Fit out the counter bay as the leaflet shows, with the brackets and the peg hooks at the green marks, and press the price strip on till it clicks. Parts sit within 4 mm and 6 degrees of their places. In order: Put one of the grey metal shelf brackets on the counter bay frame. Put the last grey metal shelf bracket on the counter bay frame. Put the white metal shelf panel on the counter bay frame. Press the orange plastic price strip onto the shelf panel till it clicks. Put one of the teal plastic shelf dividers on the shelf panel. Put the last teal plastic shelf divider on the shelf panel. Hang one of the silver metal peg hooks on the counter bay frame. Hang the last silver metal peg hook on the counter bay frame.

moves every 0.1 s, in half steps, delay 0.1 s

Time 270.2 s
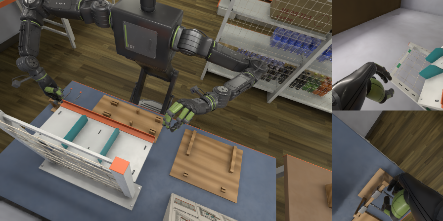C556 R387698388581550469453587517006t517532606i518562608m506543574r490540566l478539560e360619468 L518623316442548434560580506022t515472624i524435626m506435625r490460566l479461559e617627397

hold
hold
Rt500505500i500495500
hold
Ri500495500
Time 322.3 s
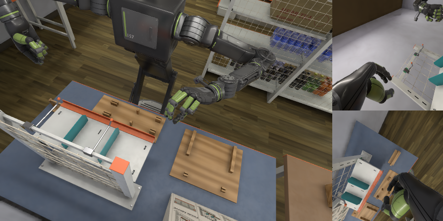C556 R407612369577544453461590521006t518532606i518562607m506543574r490540566l478539559e360592456 L518609316442548434560580506022t515472624i524435626m506435625r490460566l479461559e617614397

hold
hold
R500498502
hold
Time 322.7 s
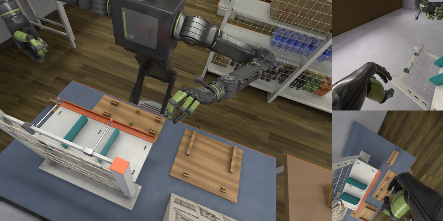C556 R407612370577544454461590521006t518532606i518562607m506543574r490540566l478539559e360592456 L518609316442548434560580506022t515472624i524435626m506435625r490460566l479461559e617614397

R500498504t499492500i499507500 Lt500507500i500493500m500493500
R500500506t498482504i497519504 L502498506t500519500i500481500m500481500
R500500508t498482512i497526516 L504498510t500530500i500471500m500472501
R502498510t498476516i498534515 L508498514t501533499i500471500m500469501
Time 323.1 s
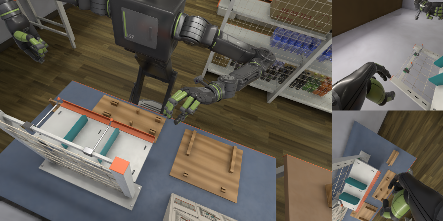C556 R407612371577544454461590521030t516517612i515580615m506543574r490540566l478539559e360593457 L518609316442548434560580506057t515489625i524417626m506417626r490460566l479461559e617614398

R502498512t501472512i500525509 L510496516i500481499m500477500
R500498514t500478505 L512496518t500512498i500491499m500487499
R500496516 L512498518i500495499
R500496514t499496499 L512498518e502516522
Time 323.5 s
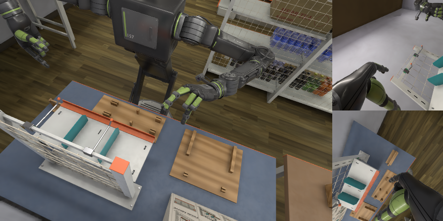C556 R407612373577544454461590521070t516489624i515605624m506543574r490540566l478539559e360593459 L521609320442548434559580506096t515512623i524397625m506394626r490460566l479461559e618615402

R500498512 L512498518
R498498514 L512498518
R498500514 L512500518
R498498514 L512498518
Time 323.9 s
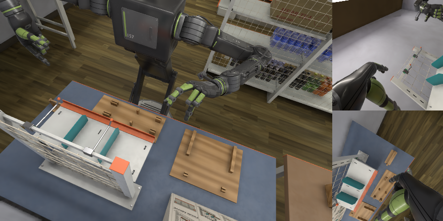C556 R407612376577544454461590521071t516488623i515605624m506543574r490540566l478539559e360593462 L523609323442548434559580506096t515512623i524396625m506394625r490460566l479461559e618618407

R498498514 L512496520
R498498512 L512498518
R498498512 L512500514
R500498508 L510498510
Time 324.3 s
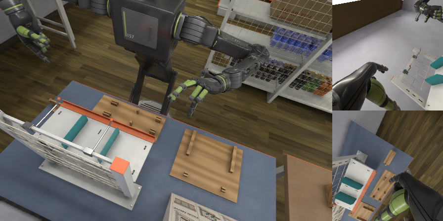C556 R406612378577544454461590521071t516488623i515605624m506543574r490540566l478539559e360594463 L526609327442548434559580506096t515513623i524396625m506394625r490460566l479461559e618620411

L506498508
R502500502
hold
hold
hold
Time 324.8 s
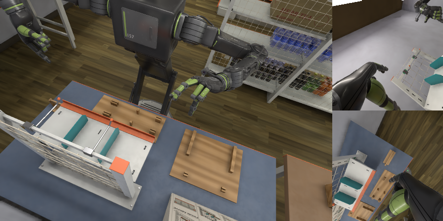C556 R406612379577544454461590521071t516488623i515605624m506543574r490540566l478539559e360594464 L527609328442548434559580506096t515513623i524396625m506394625r490460566l479461559e618621414

hold
hold
R502498500
L500500500
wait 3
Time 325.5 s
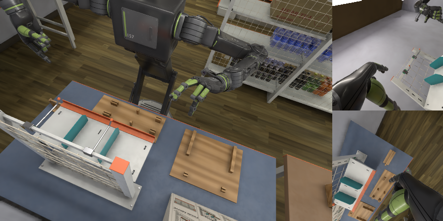C556 R406612379577544454461590521071t516488623i515605624m506543574r490540566l478539559e360594464 L527609327442548434559580506096t515513623i524396625m506394625r490460566l479461559e618621414

hold
hold
hold
hold
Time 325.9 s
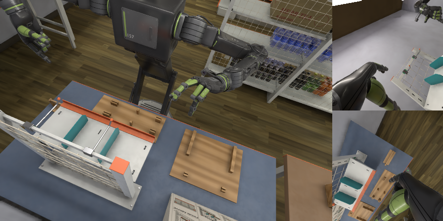C556 R406612379577544454461590521071t516488623i515605624m506543574r490540566l478539559e360594464 L527609327442548434559580506096t515513623i524396625m506394625r490460566l479461559e618621414

hold
hold
hold
hold
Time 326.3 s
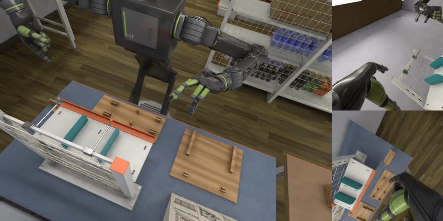C556 R406612379577544454461590521071t516488623i515605624m506543574r490540566l478539559e360594464 L527609327442548434560580506096t515513623i524396625m506394625r490460566l479461559e618621414

done
